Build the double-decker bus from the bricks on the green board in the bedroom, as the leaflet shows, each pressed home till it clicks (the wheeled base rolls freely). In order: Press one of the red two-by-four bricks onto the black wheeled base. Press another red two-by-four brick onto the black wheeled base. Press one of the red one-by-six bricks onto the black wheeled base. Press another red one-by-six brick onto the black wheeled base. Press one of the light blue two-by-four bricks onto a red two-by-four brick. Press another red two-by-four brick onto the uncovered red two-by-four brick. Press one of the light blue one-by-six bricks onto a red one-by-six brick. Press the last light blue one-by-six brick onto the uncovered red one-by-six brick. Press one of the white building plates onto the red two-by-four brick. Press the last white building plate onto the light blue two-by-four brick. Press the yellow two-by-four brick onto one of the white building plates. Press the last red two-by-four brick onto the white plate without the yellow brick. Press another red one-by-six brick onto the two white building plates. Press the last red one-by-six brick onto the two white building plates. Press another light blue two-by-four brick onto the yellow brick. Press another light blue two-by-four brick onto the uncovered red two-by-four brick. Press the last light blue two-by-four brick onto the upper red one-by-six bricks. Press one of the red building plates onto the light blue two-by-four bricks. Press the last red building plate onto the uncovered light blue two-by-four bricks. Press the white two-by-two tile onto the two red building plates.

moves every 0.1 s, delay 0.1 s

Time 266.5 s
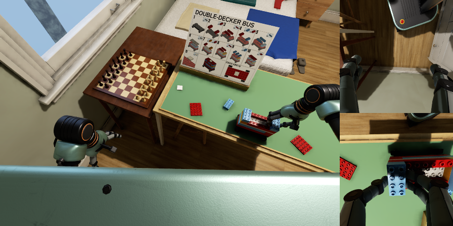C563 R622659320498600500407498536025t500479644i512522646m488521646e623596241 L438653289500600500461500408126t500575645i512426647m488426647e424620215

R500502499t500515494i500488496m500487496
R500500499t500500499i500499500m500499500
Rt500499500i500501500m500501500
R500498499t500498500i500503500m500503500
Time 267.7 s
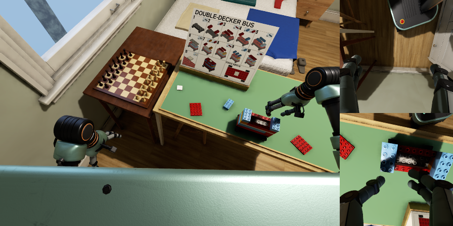C563 R618650331498600501401498513043t500469645i512530647m488530647e616601252 L437653289500600500461500408126t500575645i512426647m488426647e424620215

R476509532500475499500
R474510529501474499500
R472511527501475499500
R470512526501474499500
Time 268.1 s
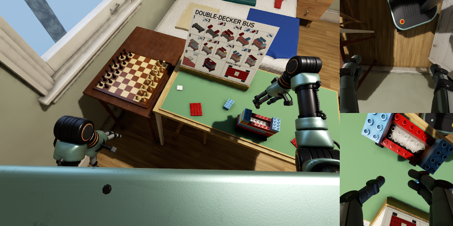C563 R609654345498600499403498477043t500469645i512530647m488530647e601609267 L438653288500600500461500408126t500575645i512426647m488426647e424620214

R468513523501475499500
R466514521501475499500
R465516517500476499500
R464518515500477499500
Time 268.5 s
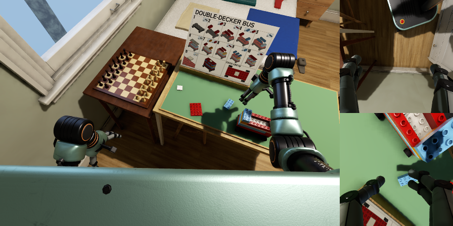C563 R595661356499600500420499440043t500469645i512530647m488530647e583611279 L438653288500600500461500408126t500575645i512426647m488426647e424620214

R470521510501482500500
R477524506501487500500
R487522502501492500500
R496517500
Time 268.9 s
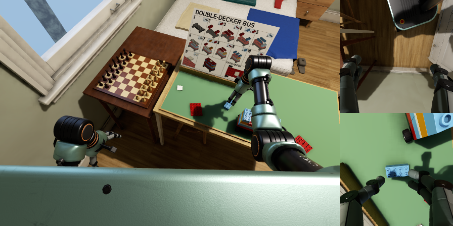C563 R583670360500600500436500423043t500469645i512530647m488530647e575612281 L438653288500600500461500408126t500575645i512426647m488426647e424620214

R500509499
hold
R500499499
hold
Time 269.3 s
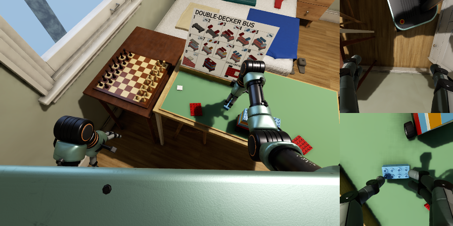C563 R583673361500600500437500422043t500469645i512530647m488530647e574612281 L438653288500600500461500408126t500575645i512426647m488426647e424620214

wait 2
R501499499
hold
R501500499
hold
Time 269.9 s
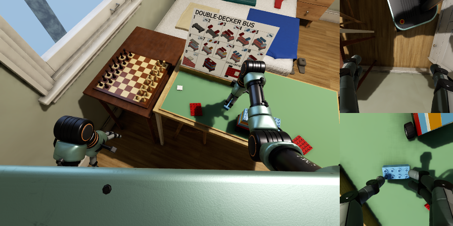C563 R583674360500600500437500422043t500469645i512530647m488530647e575612281 L438653288500600500461500408126t500575645i512426647m488426647e424620214

R500499499
hold
R500500499t500491500i500508500m500508500
R500502499t500483500i500516500m500517500
R500504499t500480500i500520500m500520500
R500505500
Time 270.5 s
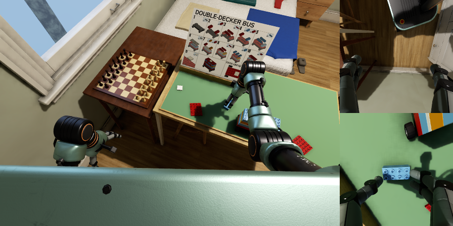C563 R583674360500600500437500422056t500463646i512536647m488536647e575612281 L438653288500600500461500408126t500575645i512426647m488426647e424620214

R500505500
R500505500
R499507499
R499512499m500501500
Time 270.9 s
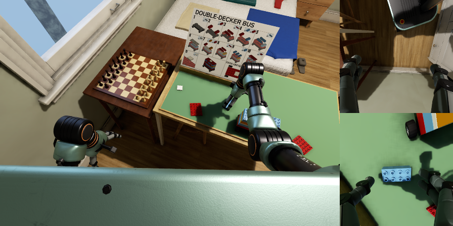C563 R583677361500600500437500422085t500449645i512550647m488550647e574612282 L438653288500600500461500408126t500575645i512426647m488426647e424620214

R500514499
R500511499
R500507499
hold
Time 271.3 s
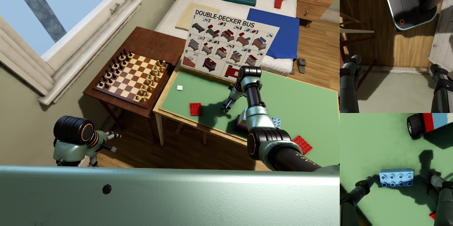C563 R583682361500600500437500422085t500448645i512551647m488551647e574612282 L438653288500600500461500408126t500575645i512426647m488426647e424620214

hold
hold
Rt500505500i500496500m500495500
hold
Rm500495500
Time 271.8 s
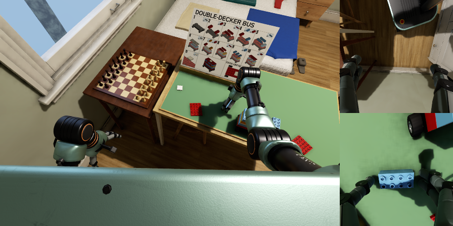C563 R583683361500600500437500422082t500450645i512549647m488549647e574612282 L438653288500600500461500408126t500575645i512426647m488426647e424620214

Ri500496500m500495500
Rt500501500i500496500m500495500
Rt500497500i500496500m500495500
Ri500495500m500495500
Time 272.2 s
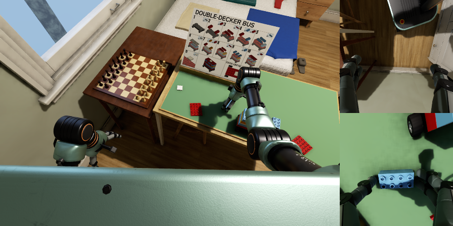C563 R583683361500600500437500422074t500453645i512545647m488543647e574612282 L438653288500600500461500408126t500575645i512426647m488426647e424620214

Ri500495500m500495500
Ri500495500m500495500
Ri500495500m500495500
Ri500495500m500495500
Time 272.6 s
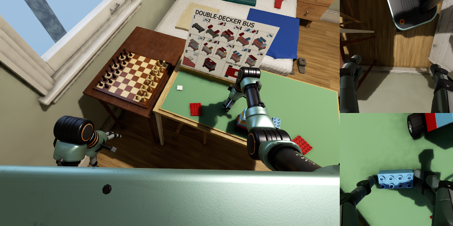C563 R583683361500600500437500422071t500450645i512540647m488538647e574612282 L438653288500600500461500408126t500575645i512426647m488426647e424620214

Ri500495500m500495500
Ri500495500m500495500
Ri500495500m500495500
Ri500495500m500495500
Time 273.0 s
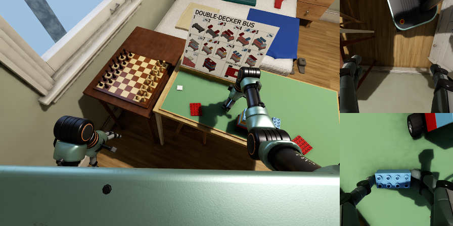C563 R583683361500600500437500422066t500450645i512534647m488533647e574612282 L438653288500600500461500408126t500575645i512426647m488426647e424620214

Ri500494500m500495500
Ri500494500m500495500
Ri500494500m500495500
Ri500499500m500495500
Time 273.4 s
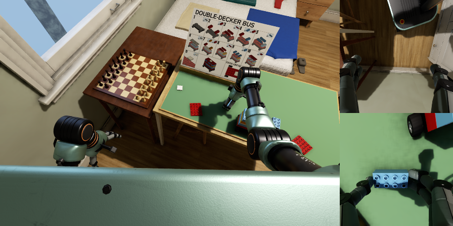C563 R583683361500600500437500422061t500449645i512528647m488527647e574612282 L438653288500600500461500408126t500575645i512426647m488426647e424620214

Rt500509500i500495499m500496499
Rt500523498i500487496m500488496
Rt500535494i500478492m500480492
Rt500536493i500475491m500476491
Rt500536493i500474491m500475491
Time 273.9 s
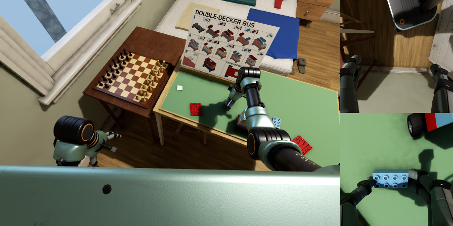C563 R583683361500600500437500422057t500452645i512528647m488526646e574612282 L438653288500600500461500408126t500575645i512426647m488426647e424620214

R500495499
R500486499
R500473499
R500459499
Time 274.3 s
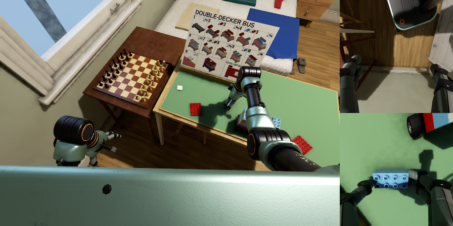C563 R583679361500600500437500422057t500453645i512527647m488526646e574612281 L438653288500600500461500408126t500575645i512426647m488426647e424620214

R502450497
R505446492499498500500
R510451483499496500500
R517459473499493500500
